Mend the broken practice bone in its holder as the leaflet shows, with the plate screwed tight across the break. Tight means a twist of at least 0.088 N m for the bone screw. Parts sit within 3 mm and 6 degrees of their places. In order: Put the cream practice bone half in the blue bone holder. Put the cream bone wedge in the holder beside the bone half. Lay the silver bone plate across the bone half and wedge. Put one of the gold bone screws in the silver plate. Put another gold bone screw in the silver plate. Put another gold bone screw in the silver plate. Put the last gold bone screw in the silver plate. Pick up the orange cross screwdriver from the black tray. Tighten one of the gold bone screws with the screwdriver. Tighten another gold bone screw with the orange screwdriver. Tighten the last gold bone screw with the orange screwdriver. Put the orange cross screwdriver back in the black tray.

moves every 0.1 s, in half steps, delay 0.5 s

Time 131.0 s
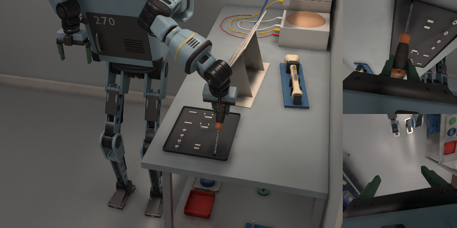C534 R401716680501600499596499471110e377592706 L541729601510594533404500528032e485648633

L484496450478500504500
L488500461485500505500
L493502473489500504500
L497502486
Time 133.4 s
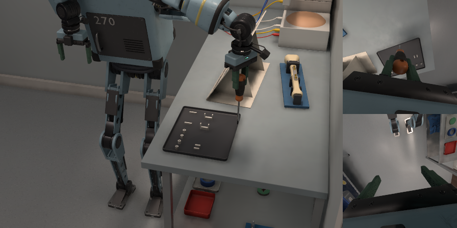C534 R401716680501600499596499471110e377592706 L560703607500600499437499422031e492628638

L567490595502412500500e563502498
L567490595502412500500
L566492597500410500500
L565494595500412500500
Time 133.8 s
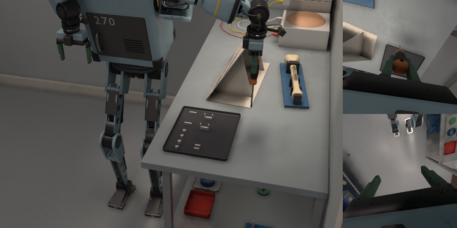C534 R401716680501600499596499471110e377592706 L575699627500600499500499400031e500628637

L566494597502412498500
L565496595502412500500
L566496597500410500500
L565498595500412498500
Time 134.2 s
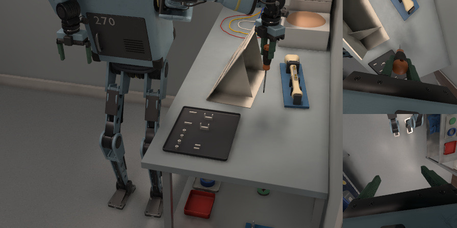C534 R401716680501600499596499471110e377592706 L590697649500600499564500423031e515629637

L563498596500414498500
L564500598500412500500e592520545
L564502598500410500500e590520552
L562504600500412498500e585524561
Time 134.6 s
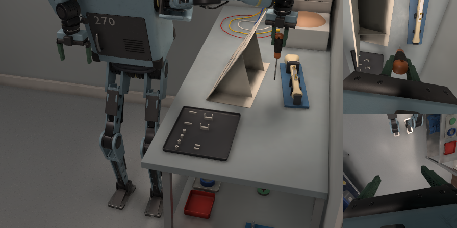C534 R401716680501600499596499471110e377592706 L605696671499600500598500481031e534633640

L561504596500412498500
L553506585502410500500
L542508571500414500500
L530508551500428498500
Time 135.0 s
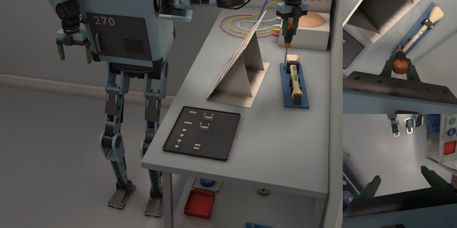C534 R401716680501600499596499471110e377592706 L619696692499600500588501547031e555638650

L519506533502444498500
L507502517502468500500
hold
hold
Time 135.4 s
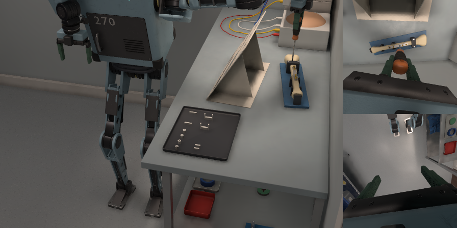C534 R401716681501600499596499471110e377592706 L631697712499600500539501592031e570645664

hold
L500514498
L502528498
L502532500500500498500
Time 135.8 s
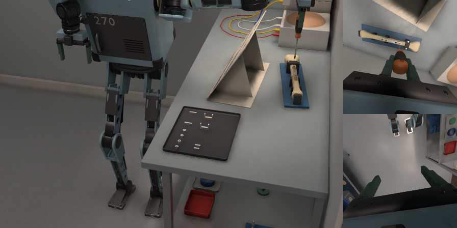C534 R401716680501600499596499471110e377592706 L633698716499600500513500599031e573647667

L500530500
L500526500500498500500
L500518500
L500512500
L500506500
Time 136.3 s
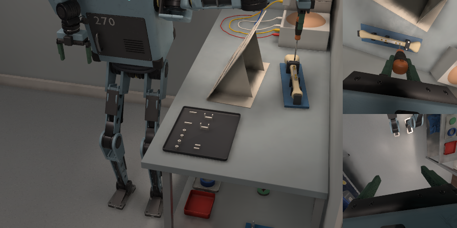C534 R401716680501600499596499471110e377592706 L633702716500600500513500599031e573647667

hold
hold
L500504500500548500500
L500504498500596502500
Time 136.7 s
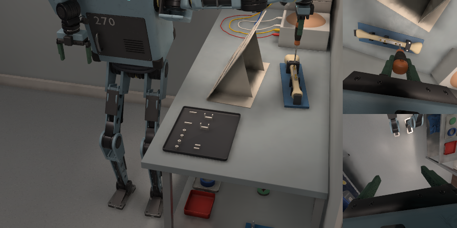C534 R401716680501600499596499471110e377592706 L633707716500600500512500599031e574648667

L500504498500612502500
L500504498500614502500
L498504500500612502500
L498504500498612500500
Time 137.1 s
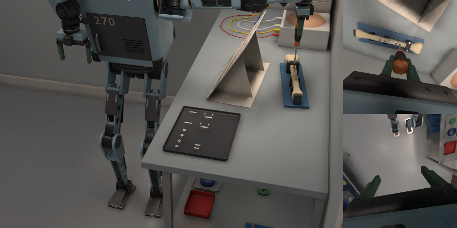C534 R401716680501600499596499471110e377592706 L633708716500600500526500596031e573648667

L498504500498614502500
L500504500500612502500
L498504500500612502500
L498504500500614502500
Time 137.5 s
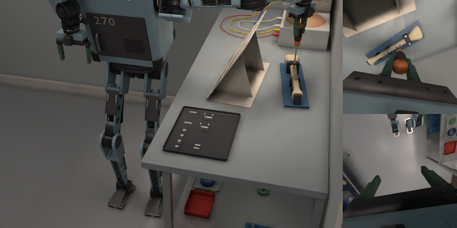C534 R401716680501600499596499471110e377592706 L633708716500600501590500543031e573646667

L498504500500612502500
L498504502500612502500
L498504502500614502500
L500504502500612502500
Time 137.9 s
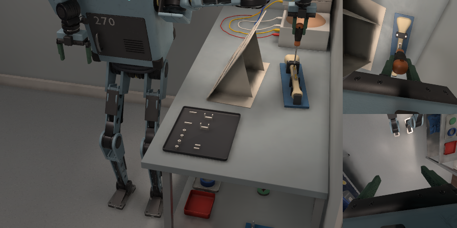C534 R401716680501600499596499471110e377592706 L633708716500600500592500460031e573644667

L500504502500612502500
L500504502500614502500
L500504502500614502500
L500504502500612502500
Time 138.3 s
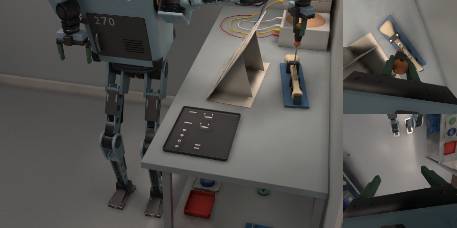C534 R401716680501600499596499471110e377592706 L633708716501600500529500404031e573641668

L500504502500612502500
L500504502500612502500
L500504502500612502500
L500504502500612502500e499476515
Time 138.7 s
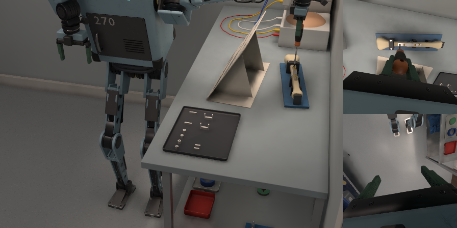C534 R401716680501600499596499471110e377592706 L633708716500600500447500415031e573639670

L500504500500614502500
L500502500500604502500
L500498502500566500500
L500492502500516500500e501510494
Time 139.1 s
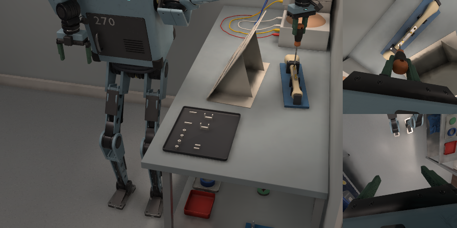C534 R401716680501600499596499471110e377592706 L633708716500600500401500484031e572635671

L500492500500464500500e501526482
L500496498500426500500
L498498500500404500500
L500500500500396500500
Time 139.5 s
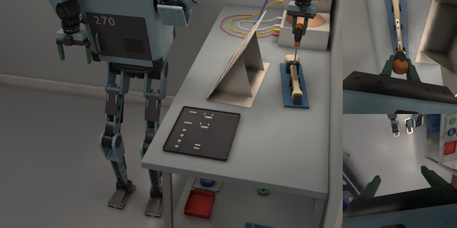C534 R401716680501600499596499471110e377592706 L633708716500600500415500552031e572631674

L500500500500390500500
L500500500500388498500
L498500498500390498500
L498500498500388500500
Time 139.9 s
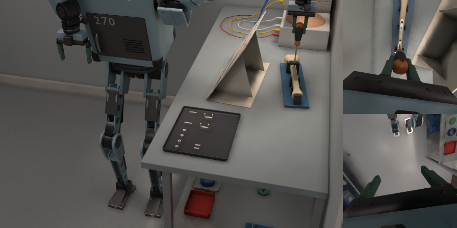C534 R401716680501600499596499471110e377592706 L633707716500600500400500507031e572635671

L498500500500388500500
L500500500500388498500
L500498498500390498500
L500498498500390500500
